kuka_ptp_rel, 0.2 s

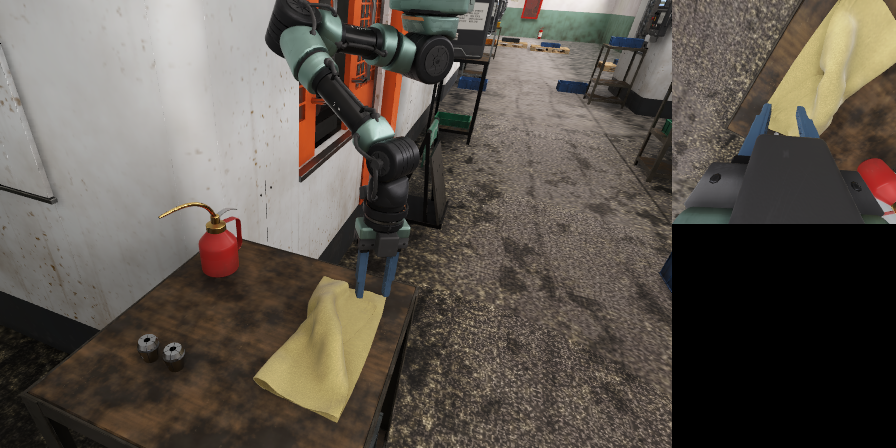R joints 45 103 -117 114 90 -61 36, 425 32 964, 1 -2 -100, 51 -86 2, 36. Torso joints 682. Camera 958 143 1412, -81 -28 -51, -36 93 5

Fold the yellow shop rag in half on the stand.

PTP_REL {A1 1.85, A2 -0.46, A3 -2.55, A4 6.10, A5 -5.34, A6 1.94, A7 5.92}
